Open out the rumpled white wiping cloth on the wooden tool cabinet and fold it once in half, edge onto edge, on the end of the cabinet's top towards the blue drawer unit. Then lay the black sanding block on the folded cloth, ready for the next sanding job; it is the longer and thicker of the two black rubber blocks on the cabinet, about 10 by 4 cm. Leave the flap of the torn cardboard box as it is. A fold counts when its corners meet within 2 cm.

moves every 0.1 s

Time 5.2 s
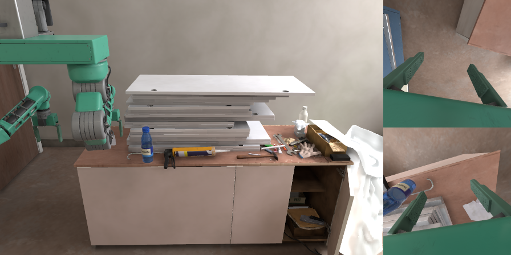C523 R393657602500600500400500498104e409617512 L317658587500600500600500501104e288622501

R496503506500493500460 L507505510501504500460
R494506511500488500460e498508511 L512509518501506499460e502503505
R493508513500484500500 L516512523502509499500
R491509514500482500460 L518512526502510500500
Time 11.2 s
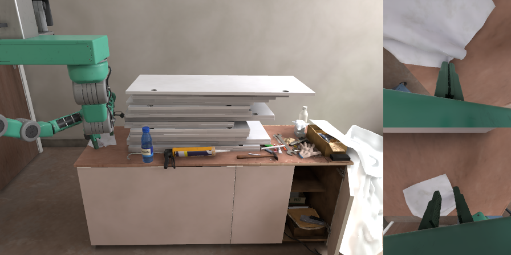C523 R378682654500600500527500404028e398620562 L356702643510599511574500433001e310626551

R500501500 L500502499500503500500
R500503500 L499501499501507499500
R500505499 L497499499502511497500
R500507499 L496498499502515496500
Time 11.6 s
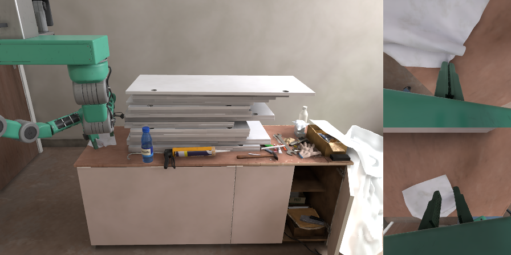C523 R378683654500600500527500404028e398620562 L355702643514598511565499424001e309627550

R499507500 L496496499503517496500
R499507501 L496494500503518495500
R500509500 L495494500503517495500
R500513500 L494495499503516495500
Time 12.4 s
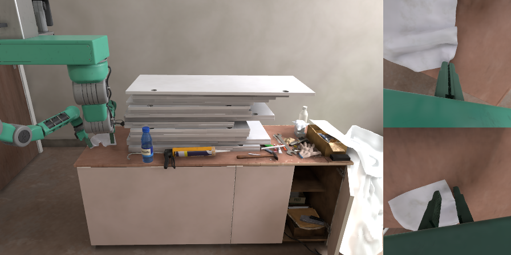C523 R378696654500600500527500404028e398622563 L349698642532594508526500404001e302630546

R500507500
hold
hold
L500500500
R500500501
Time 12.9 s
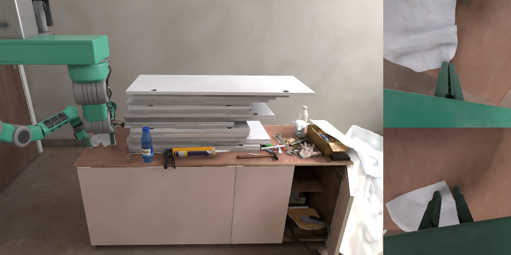C523 R378697654500600500527500404028e398622562 L349698642533594509525500403001e301630546

R500503502500498500500
R501507504500496500500
R501508503500497500500
R501507502
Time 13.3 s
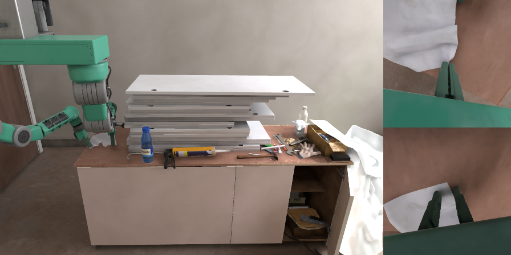C523 R378700655500600500530500405028e398621564 L349697642533594509525500403001e301630546

R500506501500499500500
R500505501500499500492
R500504500
R500504499500500500485
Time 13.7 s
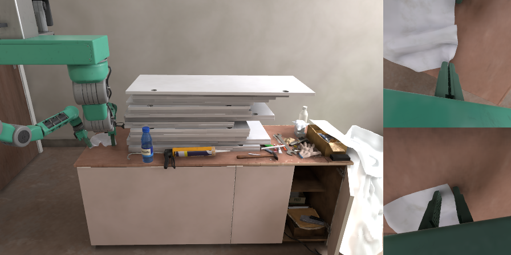C523 R378701656500600500531500405027e398621565 L349697642533594509525500403001e301630546

R500505498
R500504497500500500490
R500504498500500500493
R500505498499500500494
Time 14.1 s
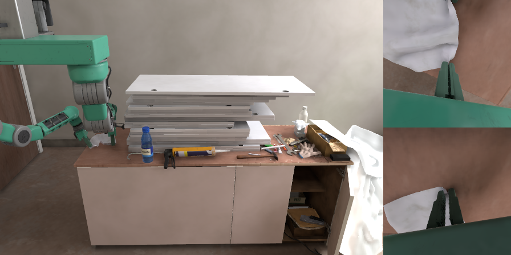C523 R378702656500600501531501405007e398621565 L349697642533594509525500403001e301630546

hold
hold
hold
hold
R501498495 L499497499500502501500
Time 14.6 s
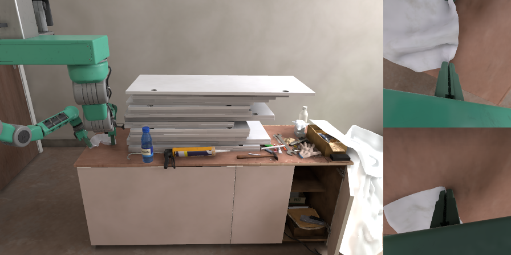C523 R378702656500600500531500405002e398621565 L349697642532594508525500403001e301630546

R501492492 L498493498499503502500
R500482490 L497487497499505504500
R500474487500501500500 L497483497499506505500
R501471482500502499500 L496479494498507506500
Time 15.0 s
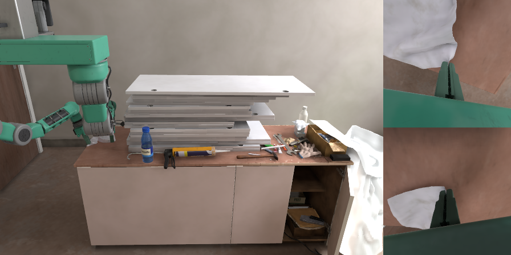C523 R378693651500600500530500405002e399623559 L347691640527596505517500401001e302629547

R502469478500503498500 L496476489498507506500
R504467474500505497500 L495472483499505506500
R506466471500507496500 L495469479499504505500
R507465468500509496500 L495466477499504505500
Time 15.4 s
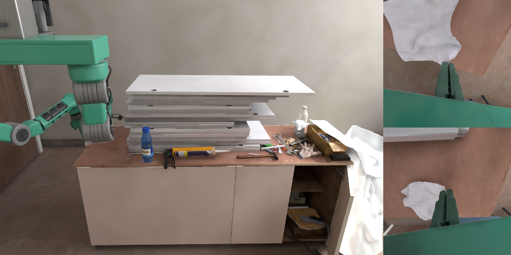C523 R381679639505600502522500402002e400626548 L345678633520598502510500400001e302627543

R507464468500509495500 L496466477499504505500
R508465467500508496500 L496466476499504504500
R508466466500507498500 L496467473499503504500
R508468464499507499500 L497469469499502504500
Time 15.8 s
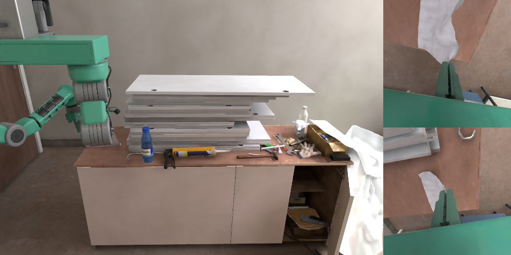C523 R384663624509600502511501401002e402625536 L343663622513599501505501400001e301625537

R509470463498506500500 L498470467499502504500
R509471463499505501500 L498471468499502504500
R508473466499505501500 L498474470499502503500
R507478473499504501500 L499479476499501502500
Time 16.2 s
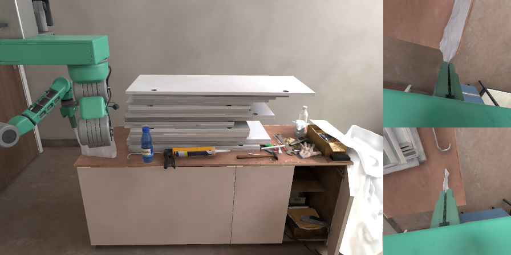C523 R388651609508600501503501400002e406620523 L343651608509600501502501400001e299621528

R505486482 L499486484499501502500
R502493492499501501500 L500493492
R500498498499501500500 L500498498
hold
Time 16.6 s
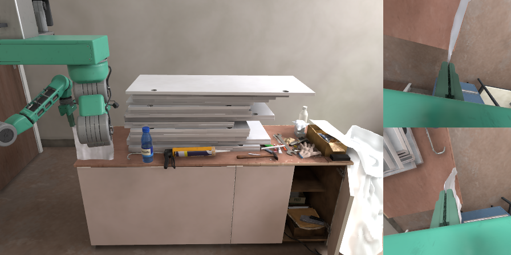C523 R388648606507600500501500400002e407617519 L342648605507600500501500400001e298619526

R500500500
hold
hold
hold
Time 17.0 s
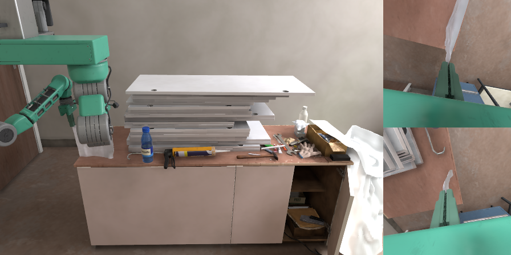C523 R388648606507600500501500400002e407617519 L342648605507600500501500400001e298619526

hold
hold
hold
hold
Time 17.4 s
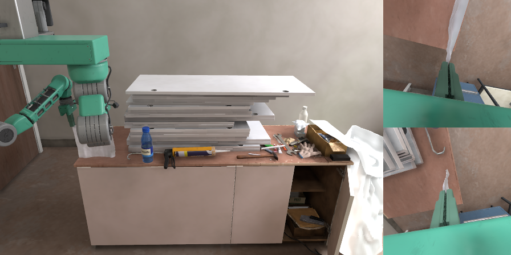C523 R388648606507600500501500400002e407617519 L342648605507600500501500400001e298619526

hold
hold
hold
hold
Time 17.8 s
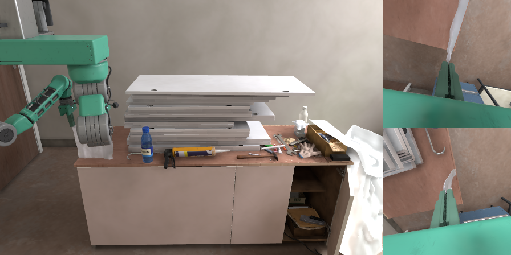C523 R388648606507600500501500400002e407617519 L342648605507600500501500400001e298619526

hold
hold
hold
hold
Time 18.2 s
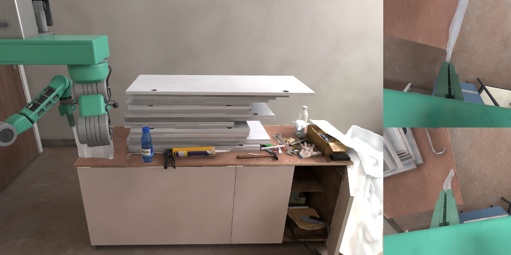C523 R388648606507600500501500400002e407617519 L342648605507600500501500400001e298619526

hold
hold
hold
hold
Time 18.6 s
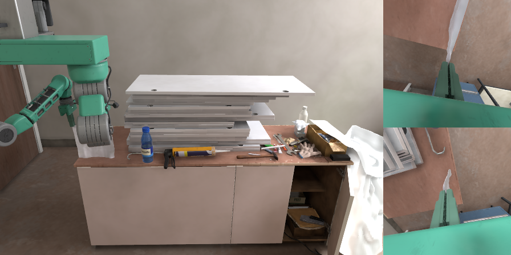C523 R388648606507600500501500400002e407617519 L342648605507600500501500400001e298619526

hold
hold
hold
hold
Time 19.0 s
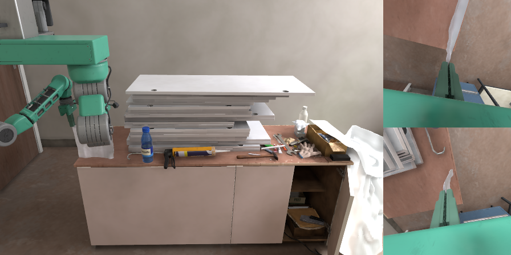C523 R388648606507600500501500400002e407617519 L342648605507600500501500400001e298619526

hold
hold
hold
R500506503500500499500 L500507503
R501514507500500498500 L501514507
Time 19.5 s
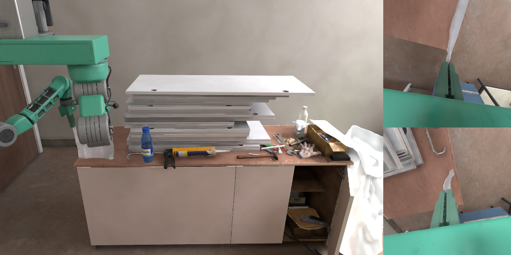C523 R388650606508600500501500400002e407617520 L342650606507600500501500400001e299619526

R501523513500500496500 L501523513500499499500
R501530519500499494500e495511514 L501530518500499498500e501508503
R501532524500499494500e497504508 L500533523500500498500e502510511
R501531527501500494500 L499532527501500498500
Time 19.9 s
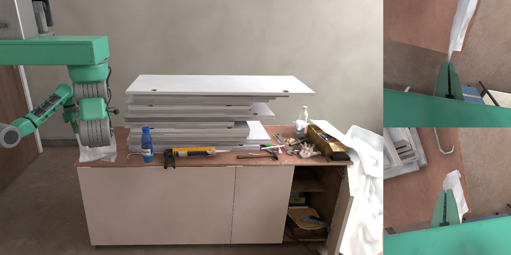C523 R389663615516599499502499400002e405620525 L343663614510600499502499400001e300623530

R501529530501500494500 L500530530501500498500
R500529532501500495500 L500529531501500498500
R500529531501500495500 L500529531501500497500
R500530530501500495500 L500530530
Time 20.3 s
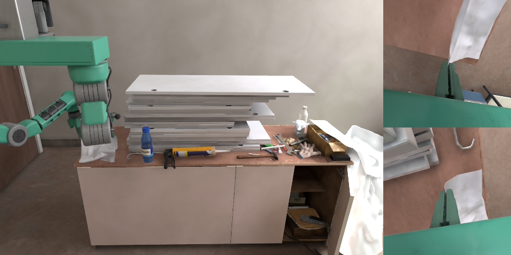C523 R389676628525597499501499400002e401623537 L343676628513599499502499400001e302626539

R499528531501500497500 L499529531501500498500
R499528533501500498500 L499528533
R500526534 L499526534
R500526534 L500525534
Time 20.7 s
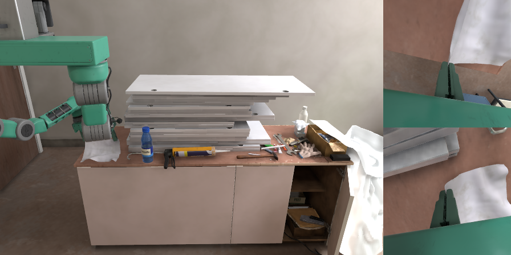C523 R389687641528596499501499400002e398622550 L342687640514599499502499400001e304624551

R500525534 L500525533
R499523532 L499523532
R499518524 L499518525
R499511516 L500511516
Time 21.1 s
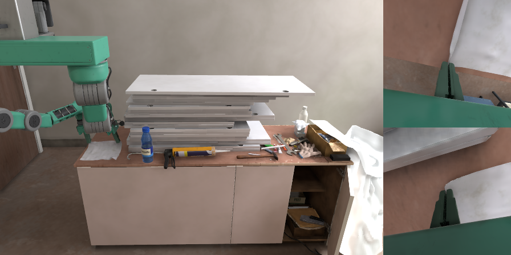C523 R389697655528596500501499400002e395618564 L342697654514599500502499400001e307619564

R500506507 L500507506
hold
R500501499
hold
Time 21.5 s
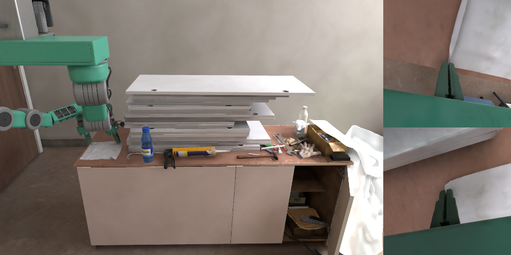C523 R389699656527596500502500400002e395616566 L342699655514599500502500400001e307618566

hold
R500494496e502507492 L501494496
R500487489e503512485 L501487489500500501500
R500479480 L500478480
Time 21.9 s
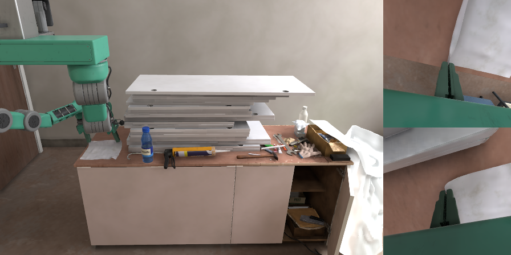C523 R389694653527596500502500400002e395619563 L342694652513599501502500400001e307619563

R500473474500500501500 L500472474499501502500
R500472470 L501472470499501503500
R501474467500500502500 L501475467499500503500e496513472
R501480463499500502500 L500480463499500503500
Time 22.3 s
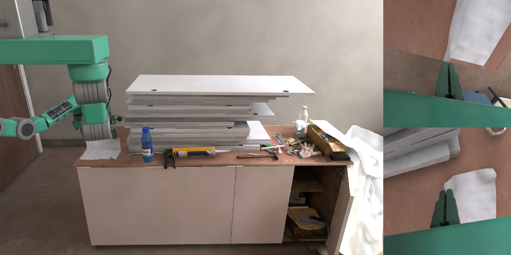C523 R389682639525597502502501400002e398624549 L342683639510600501502501400001e305624551

R501486462499500502500 L500485462
R500491470 L500490469499500502500
R500494480499500501500 L500494479
R500497491 L500497492
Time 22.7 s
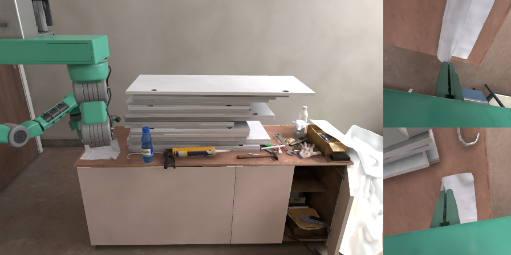C523 R389679627523597501502501400002e401626537 L342679626507600500502500400001e303627540

hold
hold
hold
hold
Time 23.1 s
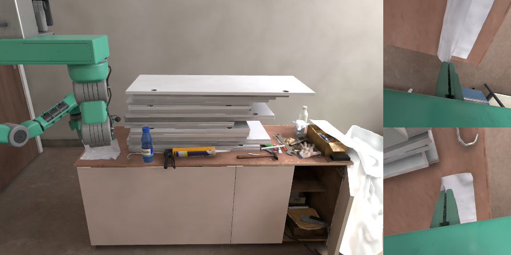C523 R389679627523597501502500400002e401626537 L342679627507600500502500400001e303627540

R500502495500501501500 L501503494
R500505490500501502500 L501506488500501501500
R501510481499501502500 L501510480
R501514475499501503500 L501514475500501500500
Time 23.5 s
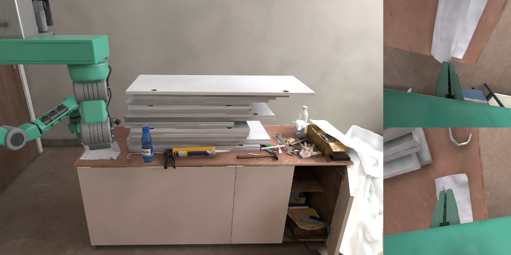C523 R389682622520598500501500400002e403627532 L343682621507600500501500400001e302628535

R500517476500501503500 L500517475
R500519480500501502500 L500519479
R500520487 L500521487
R501522492 L500522492
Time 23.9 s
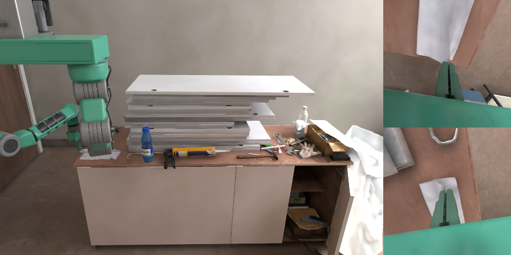C523 R389690614518598500500500400002e405630524 L343690613507600500501500400001e299632527

R500522494 L500522494
R500521493 L500521493
R500515494 L500516495
R501510497 L500510497
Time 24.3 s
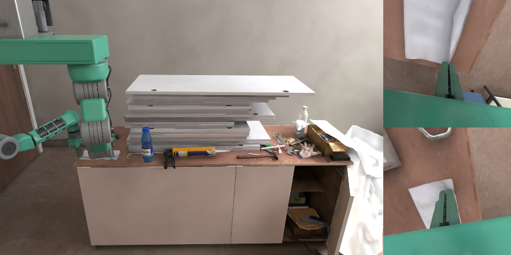C523 R389698611518598499500499400002e406632521 L343699610507600500501500400001e298634525

R500505500 L500504499
R500502500500500501500 L500501500
hold
hold
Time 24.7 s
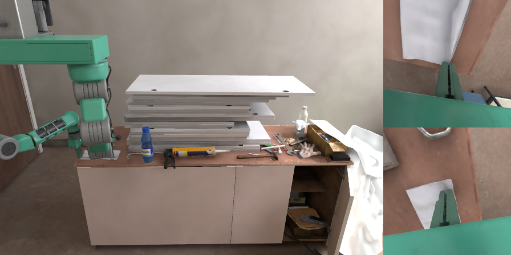C523 R389699611517599500500500400002e406632521 L343699610507600500501500400001e298634525

R500500497
R500500495500500500534 L500500499500501500535
R500500496
R500499498 L500500499500500500500
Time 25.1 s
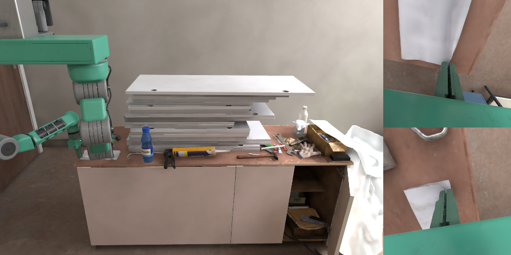C523 R389699609517599500500500400004e407632519 L343699609507600500500500400004e298634524

hold
hold
hold
hold
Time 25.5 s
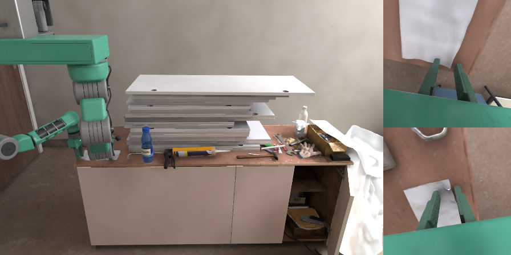C523 R389699609517599500500500400036e407632519 L343699610507600500500500400036e298634524

hold
R500499500 L500499500
R500495500 L500495499
R499489498 L500489498
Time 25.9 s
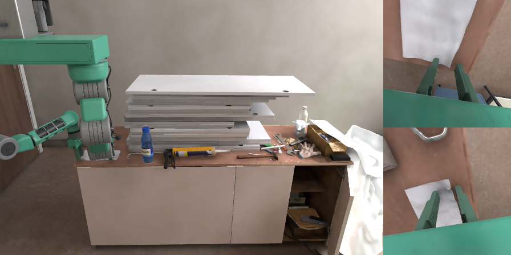C523 R389697609517599500500500400036e407632519 L343698609507600500500500400036e297634524

R499481496 L500481497
R500475495 L500475495
R500472493500499500500 L498472492
R500472490501498500540 L495473489501500500500
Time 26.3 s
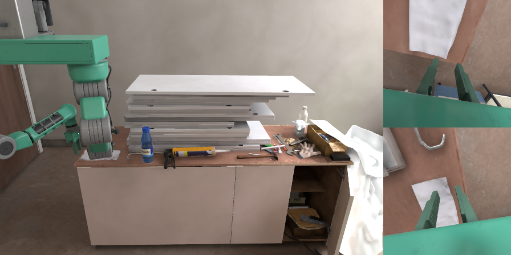C523 R389688607517599500501500400036e407630517 L342688607507600500500500400036e297632522

R500476482503497500540 L487477482503500500500
R500481474505495501540 L479483473504500501500
R500485467506492502540 L474488466504499501500
R500486464507491502540e519498454 L471489464505499500500
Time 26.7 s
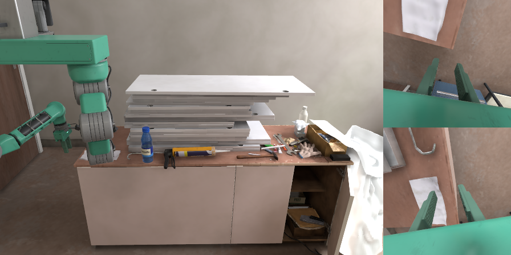C523 R389678595514598510510509401053e412628503 L333679595507600507501507400036e290631508

R500487465507491502540 L470489465506500500500
R500486466507491502540 L468489465506500500500
R500486466507491502538 L469490465506500500500
R500488467507492501500 L472492467506500501500
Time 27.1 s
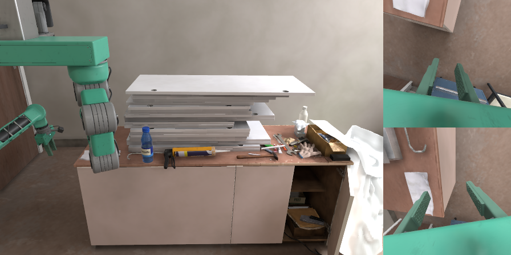C523 R389671579509597523523521405089e422624482 L319674579507598517501517401036e280628485

R500490475505494501500 L478493474504500501500
R500493485503496501500 L485495484503500500500
R500496495e506499494 L493497494e498515490
Re501511500
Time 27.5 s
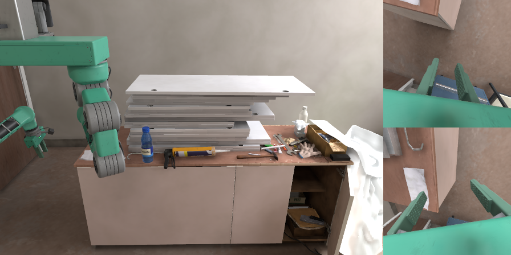C523 R389669573507596528528525407104e430623474 L314672573507597522501522402036e276626472

R501500501500500500500
hold
hold
hold
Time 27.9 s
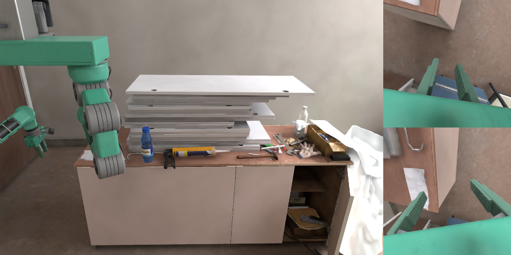C523 R389669573506596528528525407104e430624474 L314672573507598521501521402036e277628473

hold
hold
hold
hold
R500504507499501500460 L500500501
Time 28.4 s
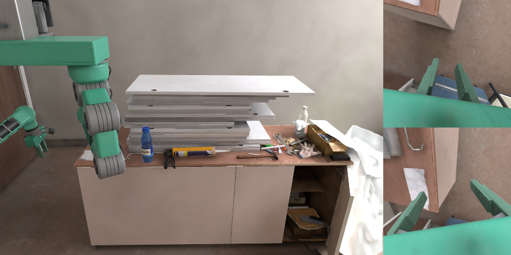C523 R389669574507596528527525407104e430624474 L314672573507598521501521402036e277628473

R500509515497502501460
R500513523495503502460
R501514527494503502500
R502515528495503502460
